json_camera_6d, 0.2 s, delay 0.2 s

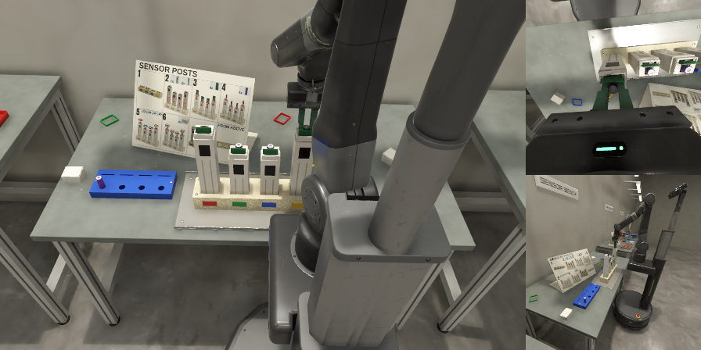R 114 -127 995, -1 70 71, -100 -2 0, 17. Base. Camera 926, 2 -70 -72
{"arm": {"position": [0.114, -0.127, 0.995], "rotation": [-0.012, 0.715, -0.699, -1.000, -0.016, 0.000], "gripper": 0.017}, "base": [0.000, 0.000, 0.000]}

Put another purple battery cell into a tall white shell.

{"arm": {"position": [0.114, -0.127, 0.995], "rotation": [-0.012, 0.714, -0.700, -1.000, -0.016, 0.001], "gripper": 0.032}, "base": [0.000, 0.000, 0.000]}
